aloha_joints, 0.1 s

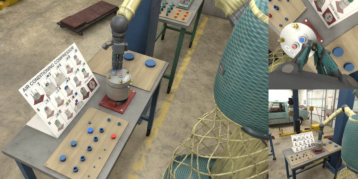R joints 123 45 34 118 100 48 45, 643 -245 197, 2 9 -100, 22 -97 -8, 17. Torso joints 832. Camera 567 762 991, -2 -72 -69, -100 -4 7
[2.142, 0.793, 0.600, 2.060, 1.742, 0.841, 0.782, 0.15, 0.832]

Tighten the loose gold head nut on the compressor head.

[2.120, 0.815, 0.635, 2.061, 1.719, 0.866, 0.353, 0.15, 0.832]
